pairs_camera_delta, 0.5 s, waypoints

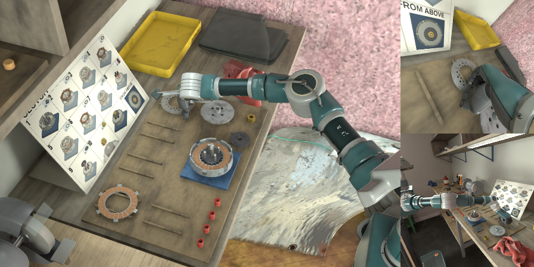R -54 -71 1529, 1 68 74, -19 -72 67, 10, tips 17 28 106, 18 63 107, 7 44 71, -10 40 63, -21 39 57. Base. Camera 1084, 0 -68 -73

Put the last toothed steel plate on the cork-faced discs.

position x=-1 y=-18 z=-20 grip=-4 thumb thumb_x=+0 thumb_y=+2 thumb_z=-1 index index_x=+0 index_y=-4 index_z=-1 middle middle_x=+0 middle_y=+0 middle_z=-2 ring ring_x=+0 ring_y=+1 ring_z=-1 little little_x=+0 little_y=+1 little_z=-2 | base forward=+0 left=+0 turn_left=+0.0
